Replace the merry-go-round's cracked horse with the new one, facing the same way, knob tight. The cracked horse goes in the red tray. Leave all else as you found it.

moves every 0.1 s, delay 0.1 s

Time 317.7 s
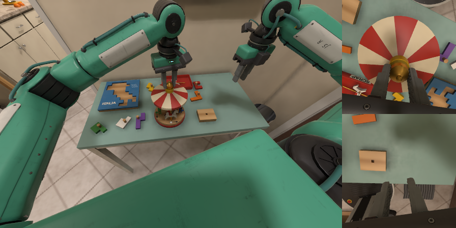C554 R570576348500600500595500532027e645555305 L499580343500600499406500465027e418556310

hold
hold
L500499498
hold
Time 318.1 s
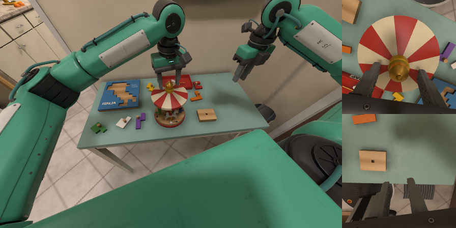C554 R570576348500600500595500532027e645555305 L499580343500600499406500465060e418556310

hold
hold
L499498499500500500540e500496500
L499495499500500500540e498490499
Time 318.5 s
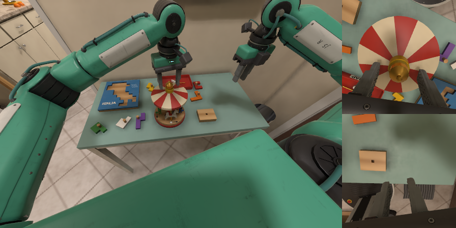C554 R570577348500600500595500532027e645555305 L499580343500600499406500465075e418556310

L499490498500500500535e499485499
L500486498e501483499
L500482498e500476498
L499479498e498471496
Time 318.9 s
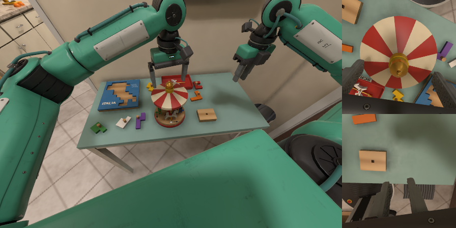C554 R570576348500600500595500532027e645555305 L499575343500600499406499465110e417547309

L495475498e495468494
L490475497e490468491
L480481495e482469488
L471488494e474471484
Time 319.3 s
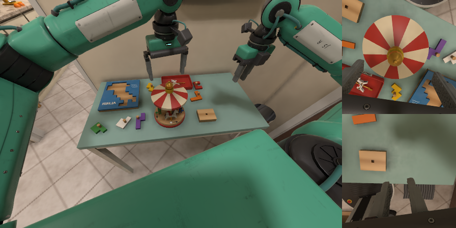C554 R570577348500600500595500532027e645555305 L495566342500600499406499465110e412533305

L465494494e469477482
L463498493e468491484
L462501493e468502486
L461501494e468506486
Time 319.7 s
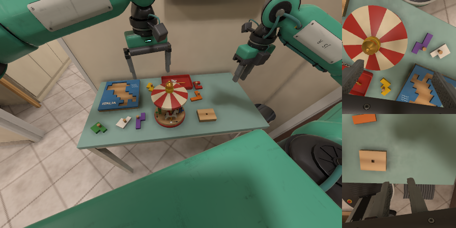C554 R570576348500600500595500532027e645555306 L479565340500600499406500465110e398528298

L461501493e469505485
L462501492
L464500492e473502483
L465499493e475492479
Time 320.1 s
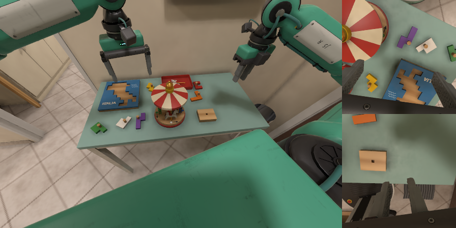C554 R570576348500600500595500532027e645555305 L463565337500600499406500465110e385529291

L468498494e477491479
L471499494e480498483
L474500495
L477500496
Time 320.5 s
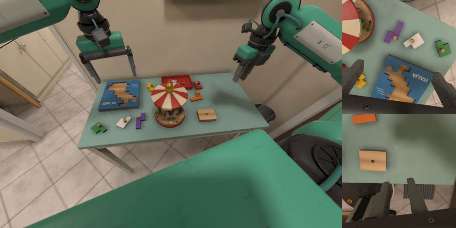C554 R570576348500600500595500532027e645555305 L451565335500600499406500465110e376528283

L481500496
L485500496
L489500497
L493499498
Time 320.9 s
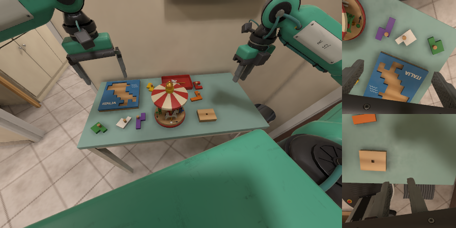C554 R570576348500600500595500532027e645555305 L444566334500600499406500465110e372529279

hold
hold
hold
hold
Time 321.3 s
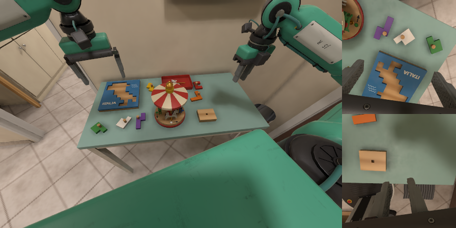C554 R570577348500600500595500532027e645555305 L443566334500600499406500465110e372530279

hold
hold
hold
hold
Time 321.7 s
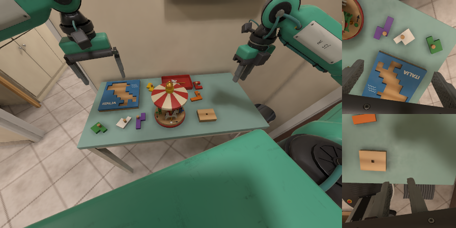C554 R570577348500600500595500532027e645555305 L443566334500600499406500465110e372530279

hold
hold
hold
hold
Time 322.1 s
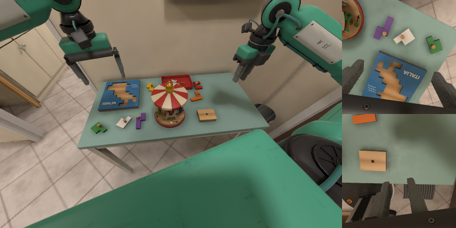C554 R570577348500600500595500532027e645555305 L443566334500600499406499465110e372530279

done
